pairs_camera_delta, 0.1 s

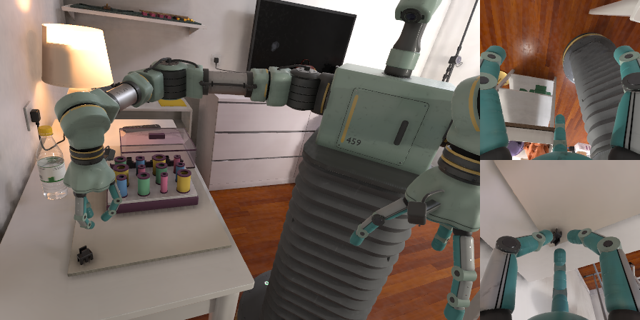R -326 128 645, -14 88 46, 83 36 -43, 23, tips 0 -20 146, 17 10 146, -17 10 147. L 259 149 426, -14 88 45, -89 -31 34, 142, tips 0 82 147, 71 -41 147, -71 -41 147. Base. Camera 553, 14 -88 -45

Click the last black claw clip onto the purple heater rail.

R: position x=-13 y=+34 z=-22 rotation rx=-1.4 ry=+4.8 rz=+2.5 grip=+1 thumb thumb_x=+0 thumb_y=+1 thumb_z=+0 index index_x=+0 index_y=+0 index_z=+0 middle middle_x=+0 middle_y=+0 middle_z=+0 | L: position x=+0 y=+0 z=+0 | base forward=+0 left=+0 turn_left=+0.0
